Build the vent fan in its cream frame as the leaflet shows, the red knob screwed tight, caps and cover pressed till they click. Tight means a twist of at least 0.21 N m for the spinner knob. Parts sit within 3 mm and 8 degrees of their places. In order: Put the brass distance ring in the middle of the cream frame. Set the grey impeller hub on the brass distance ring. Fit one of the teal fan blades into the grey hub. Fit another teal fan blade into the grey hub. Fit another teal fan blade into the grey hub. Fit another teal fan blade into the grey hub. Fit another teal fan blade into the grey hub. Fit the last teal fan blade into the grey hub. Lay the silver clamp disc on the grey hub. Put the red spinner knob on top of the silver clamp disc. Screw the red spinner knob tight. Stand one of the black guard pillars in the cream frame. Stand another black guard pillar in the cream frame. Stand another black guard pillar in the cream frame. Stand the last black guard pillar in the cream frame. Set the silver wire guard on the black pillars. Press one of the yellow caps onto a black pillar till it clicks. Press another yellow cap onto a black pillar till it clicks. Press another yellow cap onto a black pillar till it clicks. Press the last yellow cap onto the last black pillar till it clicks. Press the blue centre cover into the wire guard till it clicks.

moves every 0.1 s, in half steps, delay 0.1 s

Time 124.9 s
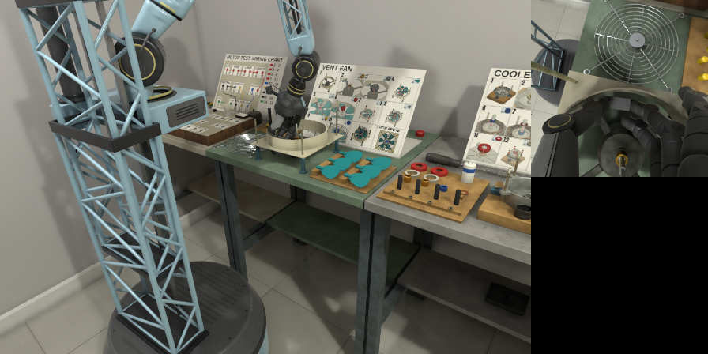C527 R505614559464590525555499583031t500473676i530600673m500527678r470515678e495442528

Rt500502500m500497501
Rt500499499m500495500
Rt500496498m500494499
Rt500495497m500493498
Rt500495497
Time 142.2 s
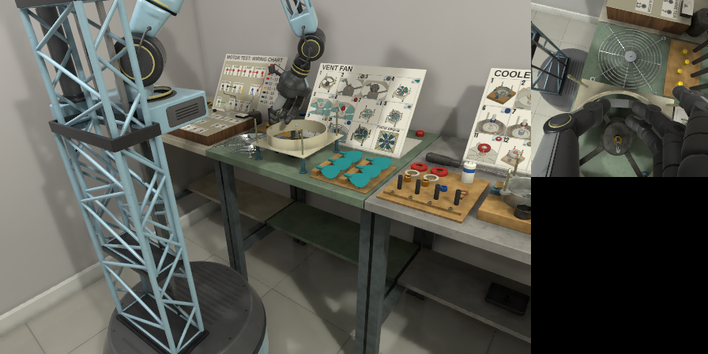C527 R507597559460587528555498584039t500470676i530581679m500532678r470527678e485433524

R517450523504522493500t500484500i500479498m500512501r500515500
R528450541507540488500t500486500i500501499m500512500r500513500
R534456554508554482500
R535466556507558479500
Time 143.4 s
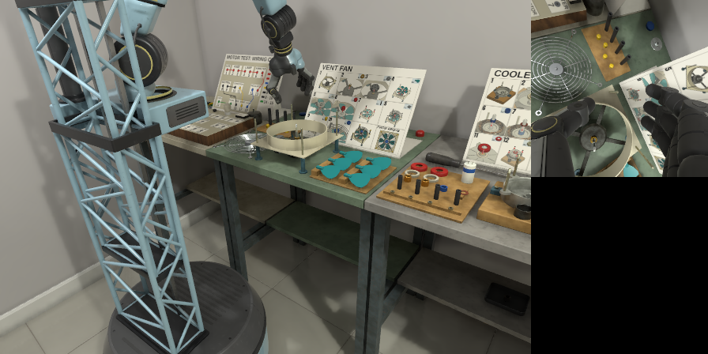C527 R520581578515588545591471528079t500448676i530550679m500550678r470550678e461419519

R504498509499512493500
R504496509499514493500
R503496511499514493500
R502498508499512493500
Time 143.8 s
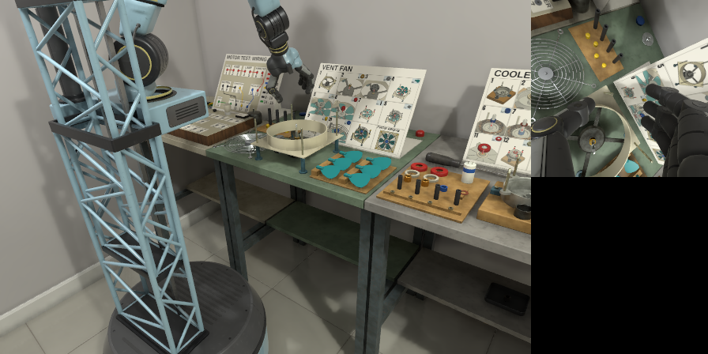C527 R521580580523587543592466519079t500448676i530550679m500550678r470550678e460418518

R501500507499510493500
R502500505499510493500
R502498505498510495500
R500498504498510495500
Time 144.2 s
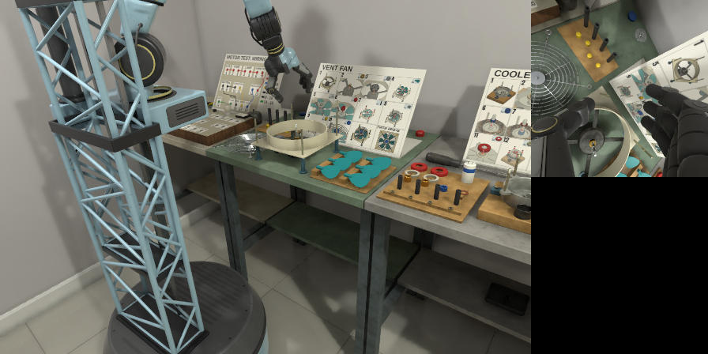C527 R522580582530586541592462513079t500448676i530550679m500550678r470550678e457418523

R500498504498510495500
R502500505497510494500
R502500505497510494500
R502498505499510493500
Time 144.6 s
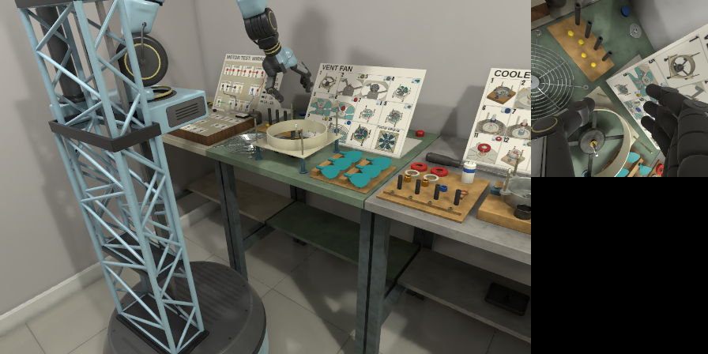C527 R522580583536586537591459507079t500448676i530550679m500550678r470550678e453417531

R502498505499510493500
R502498505497510494500
R502500505497510494500
R501502503498510495500
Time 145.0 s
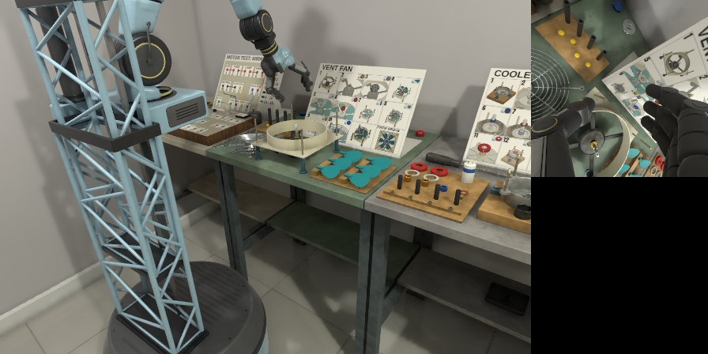C527 R522580584542584533589455501079t500448676i530550679m500550678r470550678e449417538

R499502502498508495500e480504539
R499502502497508496500
R498500503497506496500e474504543
R499502502497506496500
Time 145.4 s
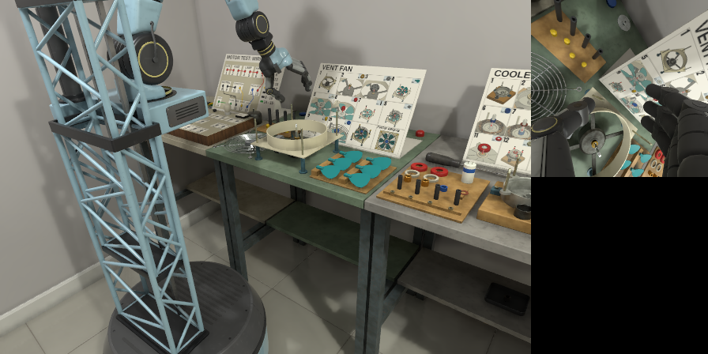C527 R522580584546583530588452496079t500448676i530550679m500550678r470550678e445417545

R499504502498506495500e471510552
R502504501498508495500e466512557
R500500504497508494500e459512557
R500498504497508494500e461512554
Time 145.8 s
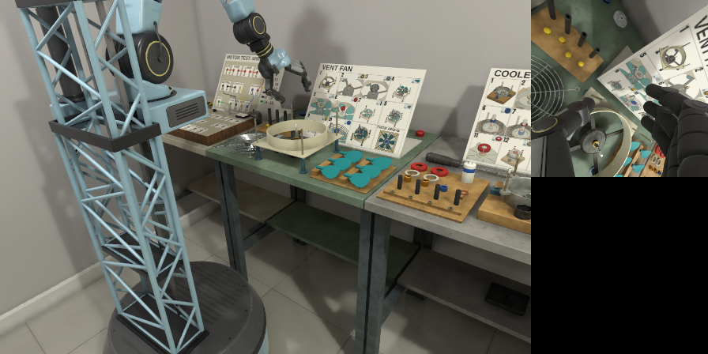C527 R522581585550582527586450493079t500448676i530550679m500550678r470550678e440419555

R499500502497508496500e463514553
R500504500497508496500
R501502503498506495500e462518552
R501500503498506495500
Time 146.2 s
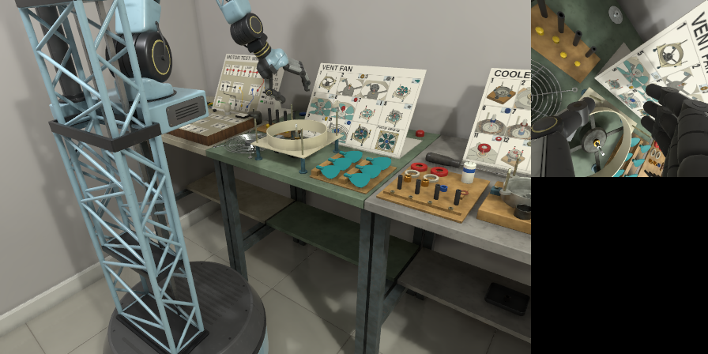C527 R522581585554581523584447489079t500448676i530550679m500550678r470550678e433421564

R498500503497506496500e458520550
R500502500496508495500
R499502502497508494500
R498502503497508494500e456528553
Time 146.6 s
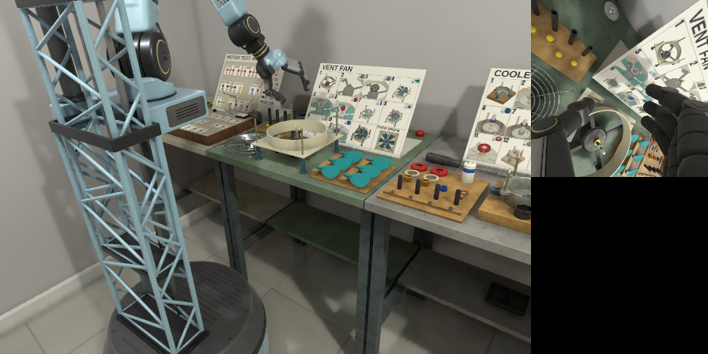C527 R522581586557580519582445486079t500448676i530550679m500550678r470550678e425425574

R499504502497512494500e437542572
R495506504496516491500e419558588
R493506505492516489500e411566590
R494506503492516489500e409570584
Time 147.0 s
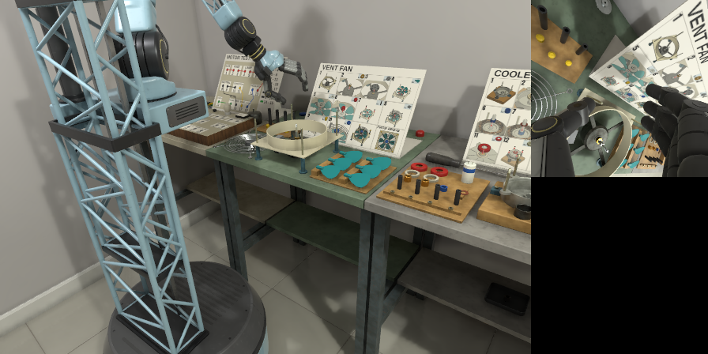C527 R521582586562577512578440481079t500448676i530550679m500550678r470550678e414432587

R496506503492516489500
R496506503493518487500
R495508502493518487500
R488512500491522488500
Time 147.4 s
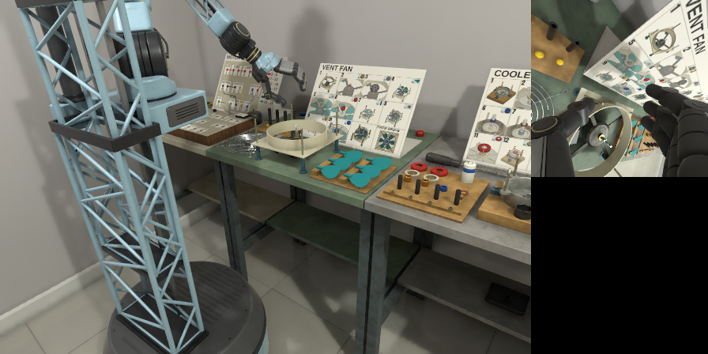C527 R521583586569573501571434475079t500448676i530550679m500550678r470550678e398446601

R484516500487524486500
R484516500486526483500
R480520498486528483500
R472528493482534483500
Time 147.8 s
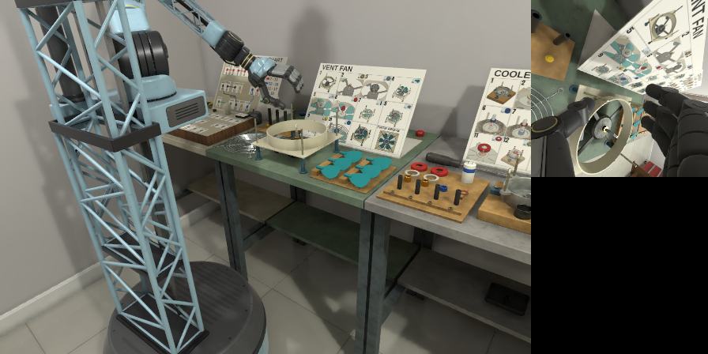C527 R517586586574565484559425469079t500448676i530550679m500550678r470550678e380465613

R464538487477542480500e445602536
R455546482472546480500e473590535
R452552475471550482500e505580537
R452560466474550485500e537566541
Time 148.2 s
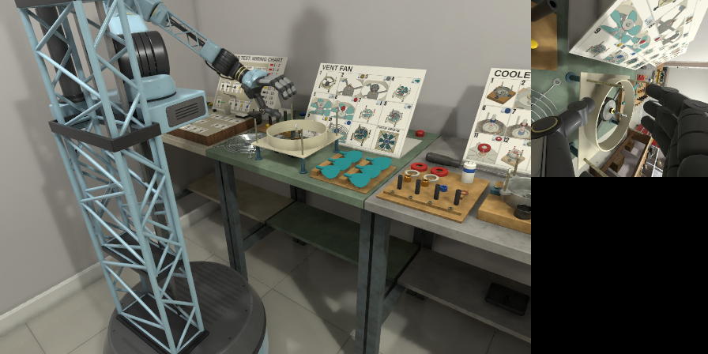C527 R509593583573550453539414467079t500448676i530550679m500550678r470550678e369484620

R456570464478546490500e568552543
R466570470485534494500e578534537
R485564482491520500500e571522528
R495544493e550508517
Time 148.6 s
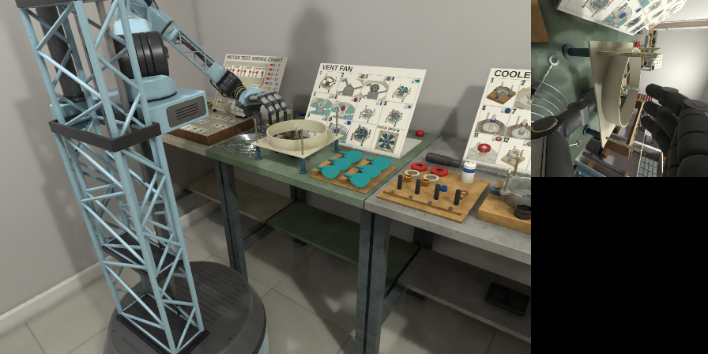C527 R501607576560537429523407471079t500448676i530550679m500550678r470550678e378497628

R499522497e528498507
hold
R500500500502500501500
hold
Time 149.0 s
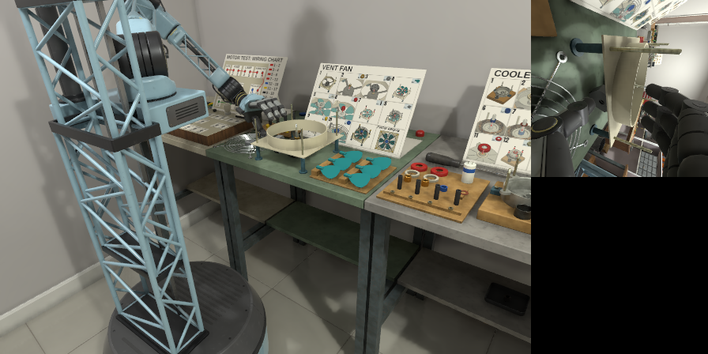C527 R501611575558537427523407471079t500448676i530550679m500550678r470550678e384498630

R505502496
R508506486e519498504
R513508480e529498505
R516506479e529496505
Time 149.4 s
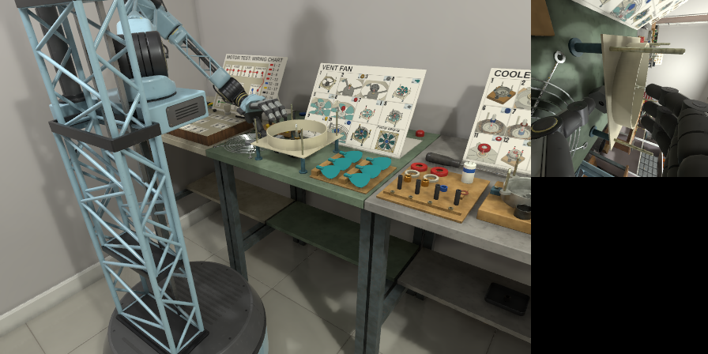C527 R502612574558537428523407471079t500448676i530550679m500550678r470550678e386498630

R514502483e526496503
R512500486e524492502
R513500489e527492501
R516500493e527492501
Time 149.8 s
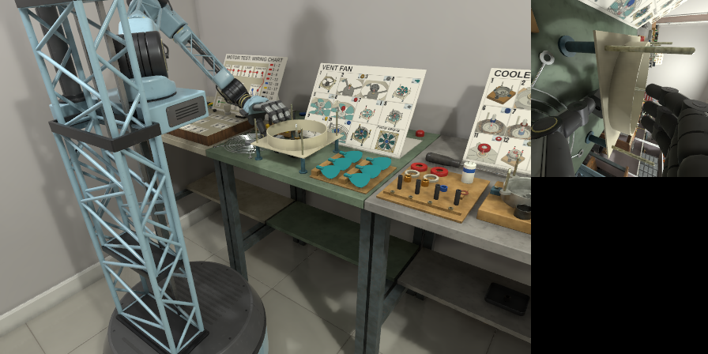C527 R505612571558537427523407471079t500448676i530550679m500550678r470550678e391497631

R516500495e527492501
R516500495e530492500
R516500493e530490500
R516500493e530492500
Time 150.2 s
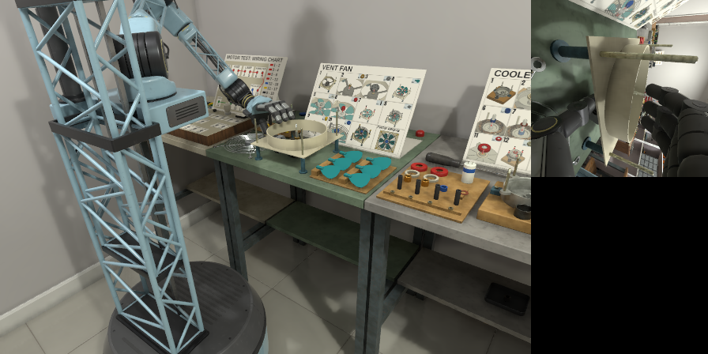C527 R508612569558537427523407471079t500448676i530550679m500550678r470550678e397495631

R516500493e525492500
R514500492e523492499
R511500492e519494499
hold
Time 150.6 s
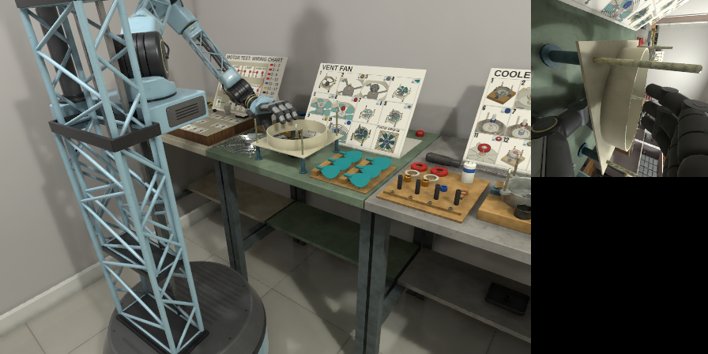C527 R511612568558537427523407471079t500448676i530550679m500550678r470550678e403494631

hold
hold
R491500504e504492497
R480500507e503482495
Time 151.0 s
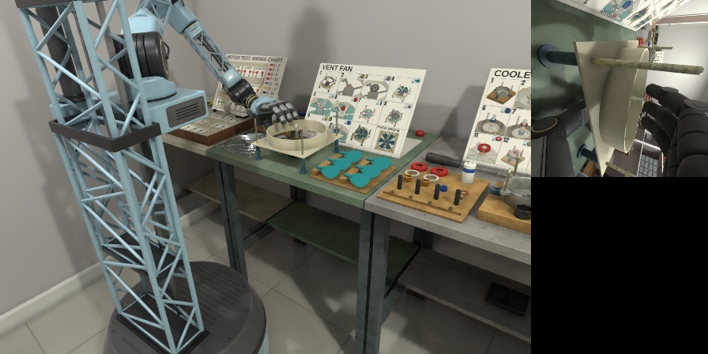C527 R511612568558537428523407471079t500448676i530550679m500550678r470550678e404493631

R472500505e505476491
R471500495
R471500486
R474500481e500486496
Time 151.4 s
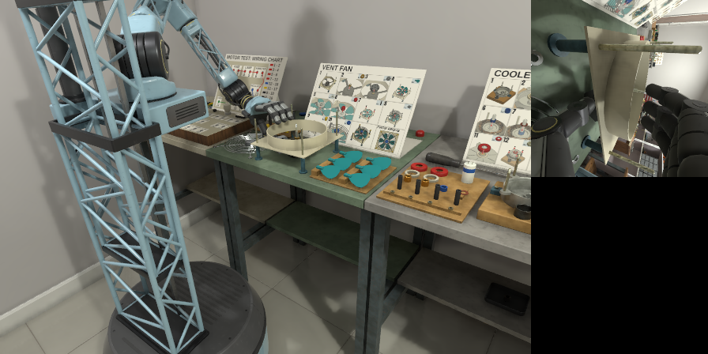C527 R506612568558537428523407471079t500448676i530550679m500550678r470550678e404489630

R475500479e513480493
R480500478
R487500479
R496500482
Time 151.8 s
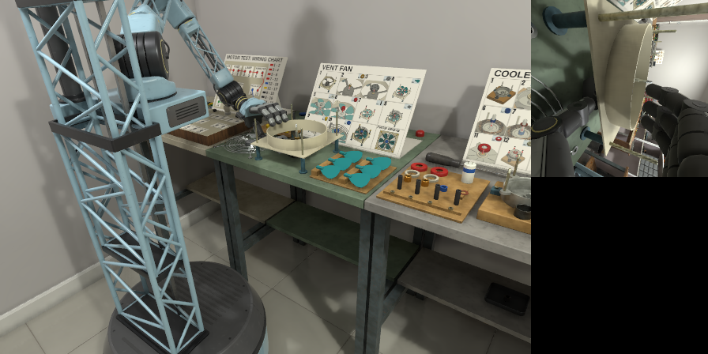C527 R501612564558537428523407471079t500448676i530550679m500550678r470550678e404487629

R504500484
R507500488
R506498490
R508500491
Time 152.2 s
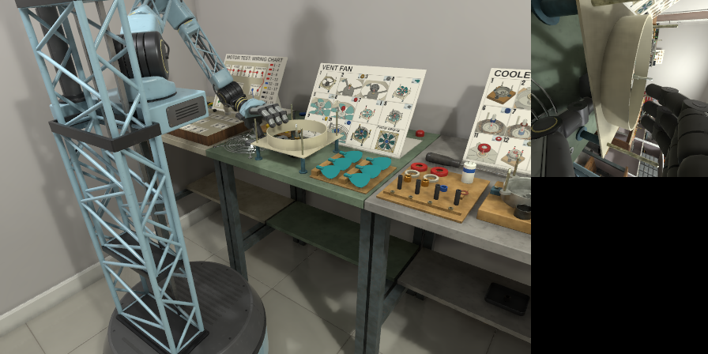C527 R501612561558537428523407471079t500448676i530550679m500550678r470550678e404487629

R507500492
R501500498
R493498508
R488498516
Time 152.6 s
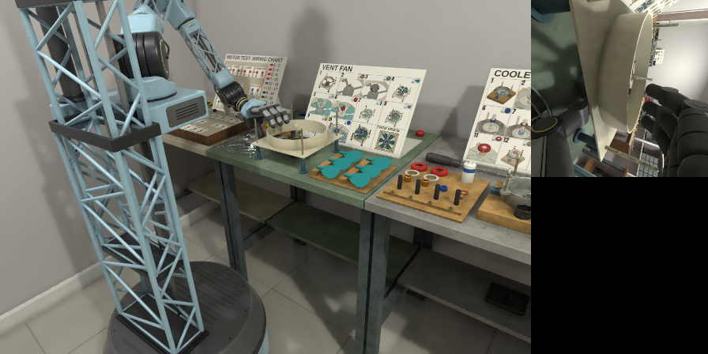C527 R502612560558537427523407471079t500448676i530550679m500550678r470550678e405488629

R488498521
R489500519
R493500512
hold
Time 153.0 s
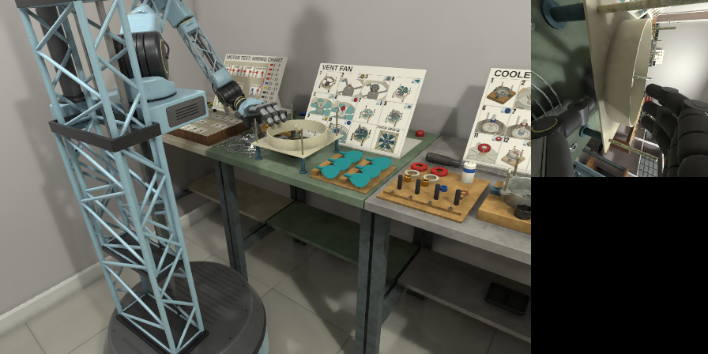C527 R500612564558537428523407471079t500448676i530550679m500550678r470550678e404486628

hold
hold
R489494512t500496500i500504500m500503500r500504500e489492496
R479488525t500493500i500507500m500507500r500507500e484482491
R473484531t500490500i500510500m500510500r500510500e484476488
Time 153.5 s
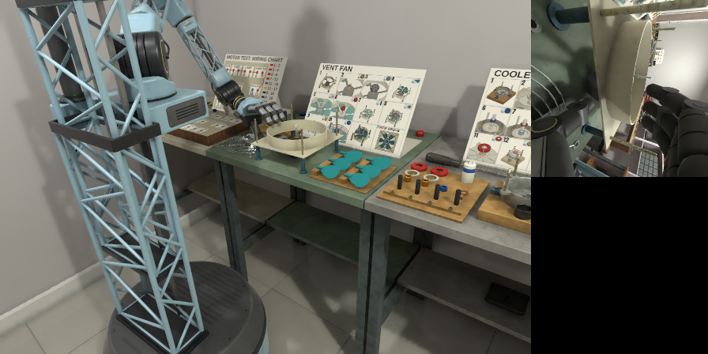C527 R498611566558537428523407471082t500446676i530552679m500552678r470552678e403485628

R478484527t500489500i500511500m500511500r500511500e486476488
R487472515t500488500i500511500m500511500r500511500e491468483
R497456505502500501500t500488500i500511500m500511500r500511500e492454477
R508438491506500506500t500488500i500511500m500511500r500511500e494430462
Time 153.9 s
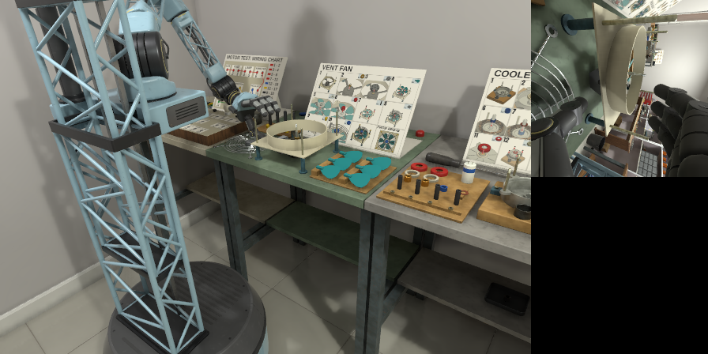C527 R494607570558538428523407471108t500433676i530565679m500565678r470565678e400480625

R513428485512498511500t500488500i500511500m500511500r500511500e503404445
R521432479517498514500t500489500i500511500m500511500r500511500e523388430
R525446475522498517500t500488499i500511499m500511499r500511499e543388423
R529458473523498520500t500488499i500510499m500511499r500511499e553396417
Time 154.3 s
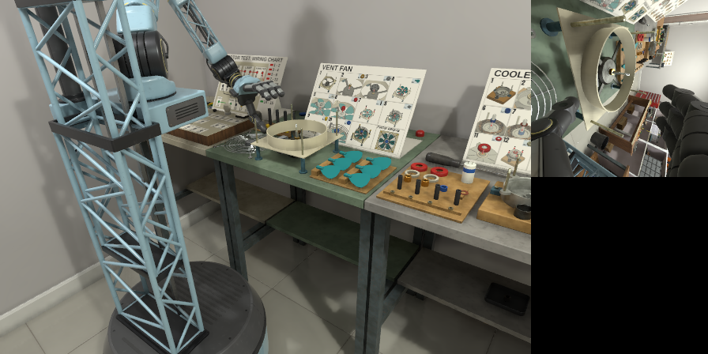C527 R498593567555549433531413462136t500420676i530580679m500580678r470580679e401461615

R531462469525498521500t500494501i500508500m500509500r500509500e559400411
R536470465527498522500i500506499e567406405
R539476462528500523500t500496500i500503500e578412397
R541486463527500522500e577430403
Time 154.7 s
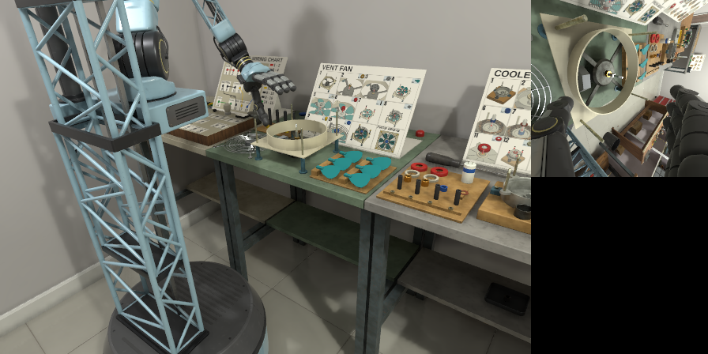C527 R504587561547568444544427448152t500411677i530590678m500591678r470591678e414440597

R537496466521498519500e567452425
R533506470519498515500
R532508472517500514500
R535510469517500514500
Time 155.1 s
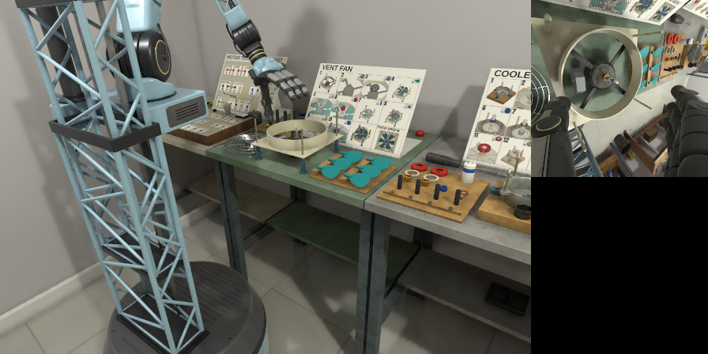C527 R511587554538581456553442438152t500407676i530591678m500590678r470590678e428430580

R540520465515498513500e567492462
R543534464514498512500e569508484
R542540462512498511500e574516491
R541540463509500508500e576516483
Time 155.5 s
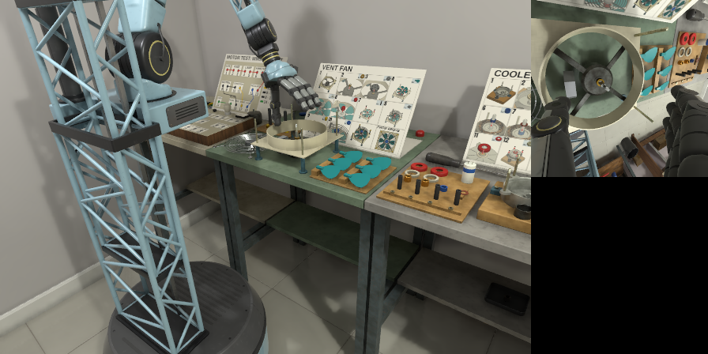C527 R520592547530588465559453434152t500407676i530591678m500590678r470590678e442428573

R535534467507500504500e568514481
R520520481e542510487
R507506495
hold
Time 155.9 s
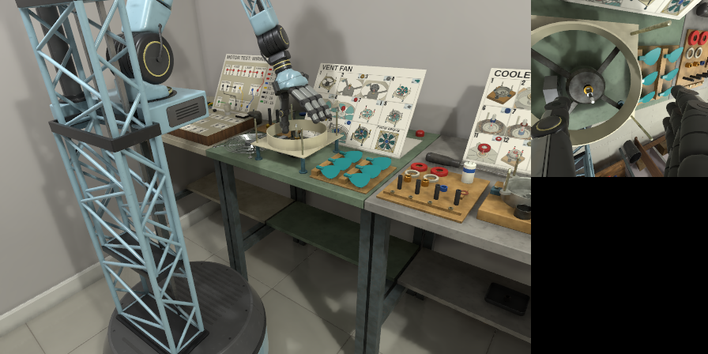C527 R526598542528591468560458432152t500407676i530591678m500590678r470590678e455431570

hold
Rt500490495i500510495m500511495r500510495
Rt500484491i500515493m500515493r500515493
Rt500483489i500515492m500515492r500515492
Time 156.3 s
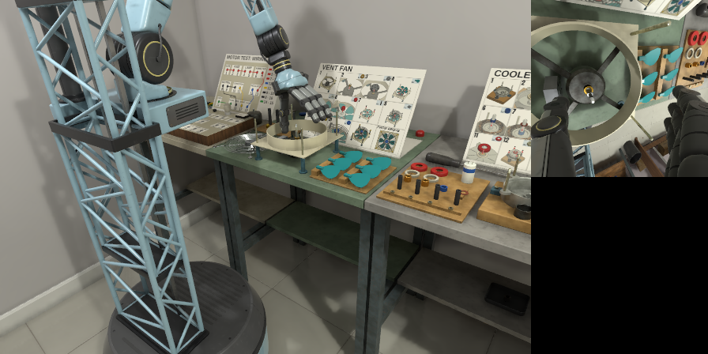C527 R525598542528591468560458432152t500402674i530596676m500596676r470595676e455431570

Ri500515491m500515491r500515491
Ri500514490m500514490r500514490
Ri500514490m500514490r500514490
Ri500512491m500512490r500512490
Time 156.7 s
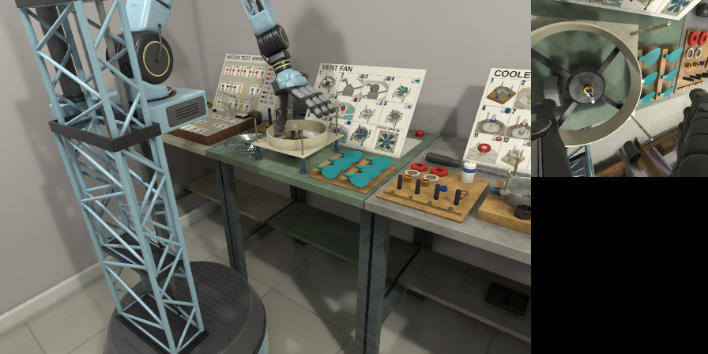C527 R525598542528591468560458432152t500389665i530615665m500615665r470615665e455431570

Ri500508494m500509493r500509493
Ri500505496m500506495r500506495
hold
Ri500502498
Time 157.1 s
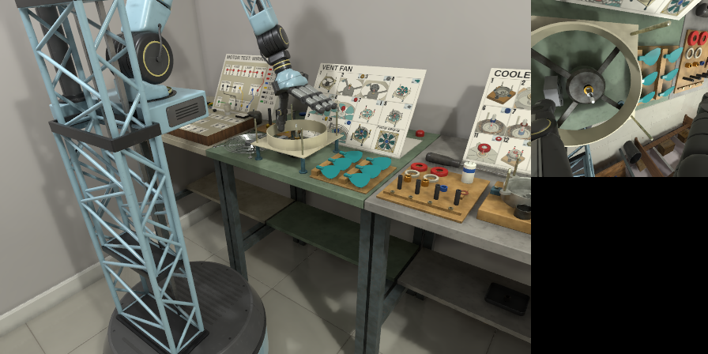C527 R525598542528591468560458432152t500389664i530625656m500627655r470626655e455431570

hold
R501500498r500501499
R509508489
R518516480
R519522479
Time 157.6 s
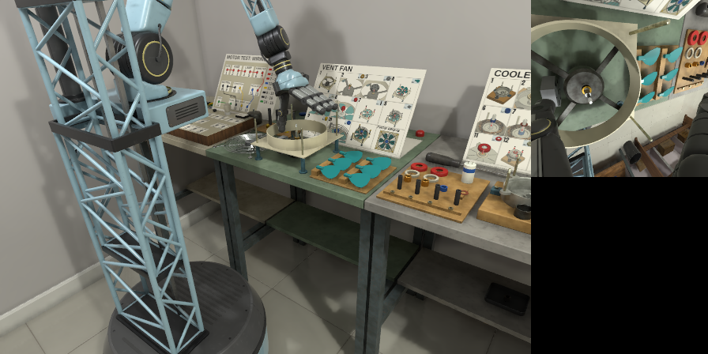C527 R526599541528591468560458432152t500389664i530626656m500627655r470626656e456432570

R513522485
R505520491
R501520498
R497512505
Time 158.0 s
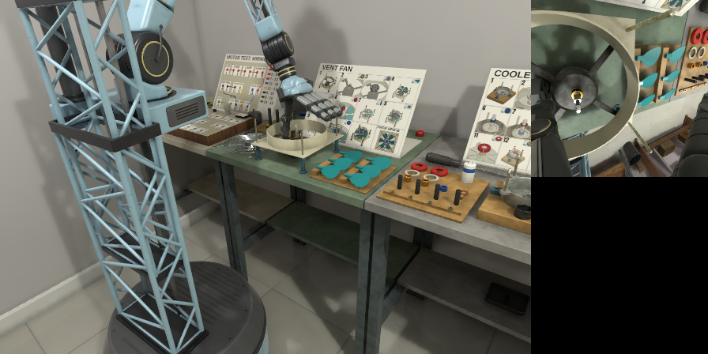C527 R529603538528591468560458432152t500388664i530626656m500627655r470626656e461436573

R493508508t500501500
R489506512
R488506514t500502501
R488506514
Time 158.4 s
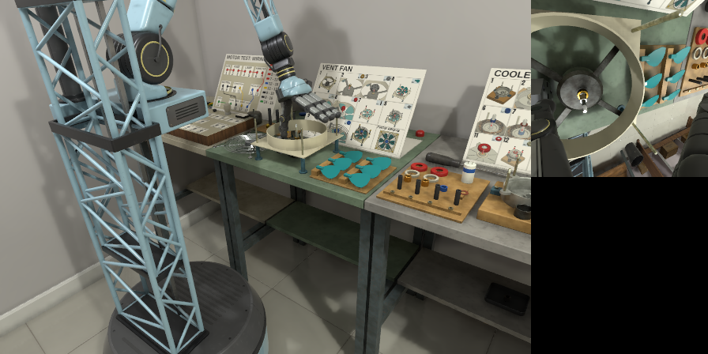C527 R528604539527592470561460431152t500389664i530626656m500627655r470626656e462435571

R488506514t500500501
R487506515t500499500
R487506515t500498499
R488504514t500498499
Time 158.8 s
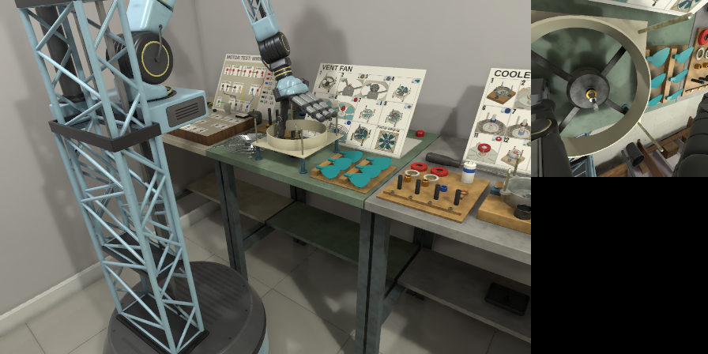C527 R525604542527592470561460431152t500389665i530626656m500627655r470626656e460435572

R489504512
R495500504t500499499
R503498499
R508496493t500499498
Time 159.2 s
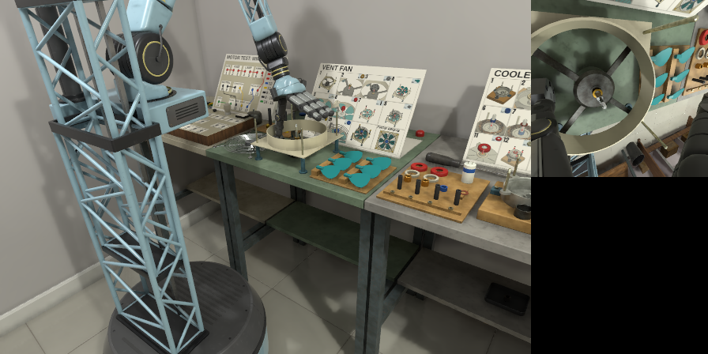C527 R523603544527591470560459431152t500388664i530626656m500627655r470626656e458435574

R509494491t500500499
Rt500502500e491504511
Rt500501501
hold
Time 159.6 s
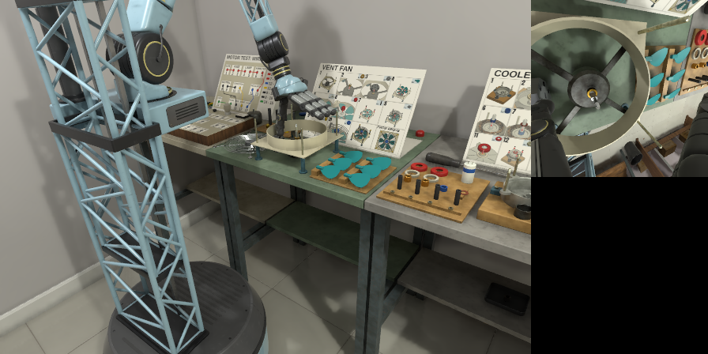C527 R525603543528591469560458432152t500389663i530626656m500627655r470626656e458435574

hold
R504478497
R504456497
R504446497
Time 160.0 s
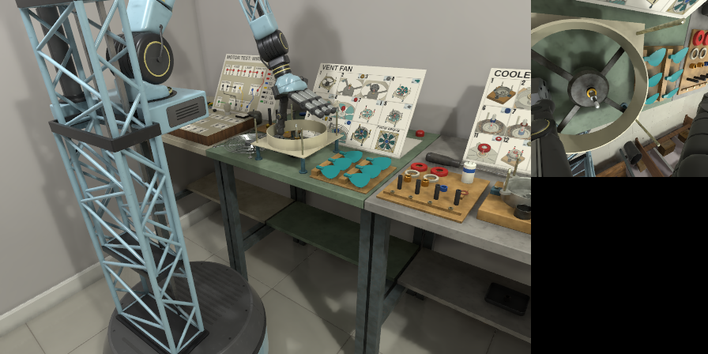C527 R525600543528591468560458432152t500388664i530626656m500627655r470626656e456434574

R504454497
R504472500
hold
hold
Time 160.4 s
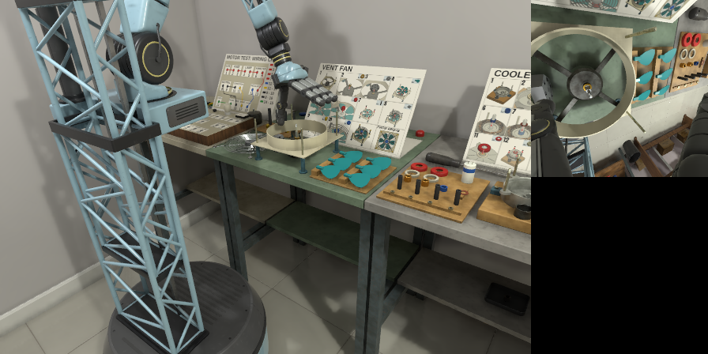C527 R526592542528591468560458432152t500389664i530626656m500627655r470626656e453427563

hold
R497482505t500524512i500461522m500460523r500461522
R491466511498500499500t500527512i500458522m500457523r500457522
R478462527494500494500t500526509i500462515m500462515r500462515
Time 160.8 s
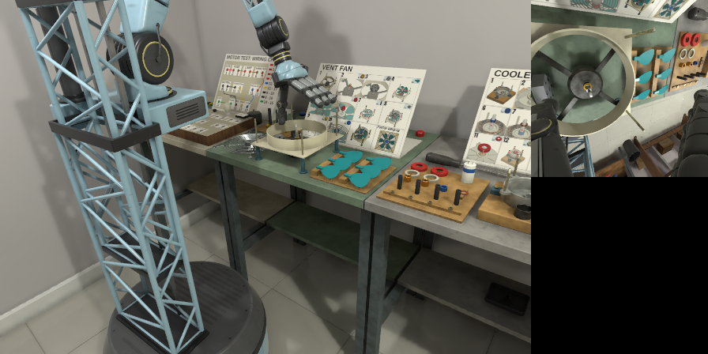C527 R526590543528591468560458432152t500399670i530606670m500606670r470606670e452426562

R464474544489500491500t500516504i500481504m500481504r500481504e452490517
R454486561485502487500t500510501i500488501m500488501r500488501e455500535
R452494565482502483500t500506500i500490500m500489500r500489500e464510544
R452504565479502481500i500490500m500489500r500489500e472522558
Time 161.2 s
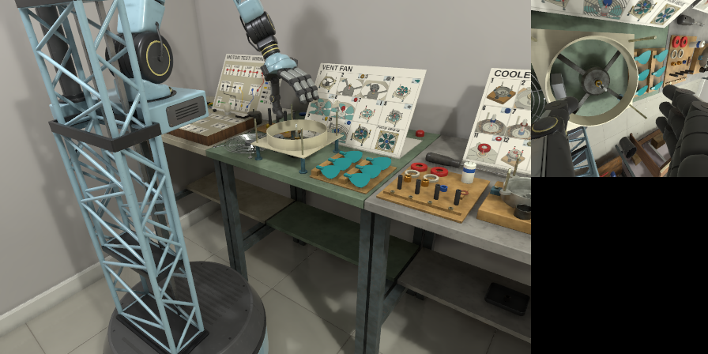C527 R518585552534586461556448435132t500421676i530576678m500576678r470576678e443423563

R451510567475502479500t500504500i500489500m500489500r500489500e472536578
R452520565472502477500t500505500i500489500m500489500r500489500e465556607
R453530563468502475500t500508500i500489500m500489500r500489500e460574624
R455540560469502473500t500510500i500489500m500489500r500489500e475586622
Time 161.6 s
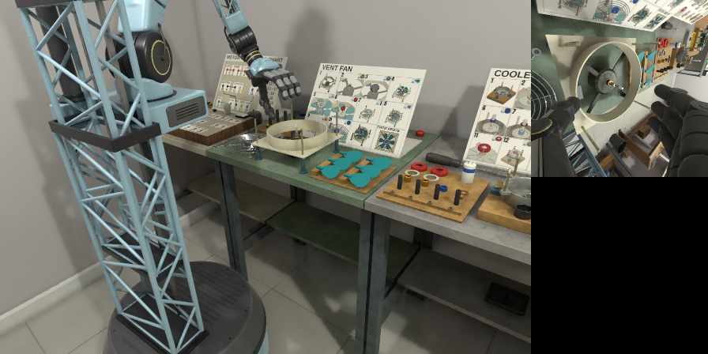C527 R510586564544574449547432444116t500424676i530564678m500564678r470563678e436430578

R459546557471502474500t500511500i500490500m500495500r500495500e498592609
R465550549472502477500t500511500i500495500m500495500r500495500e520598599
R477556542472502480500t500511500i500496500m500496500r500496500e532604591
R494564522478502483500t500511500i500498500m500496500e527608584
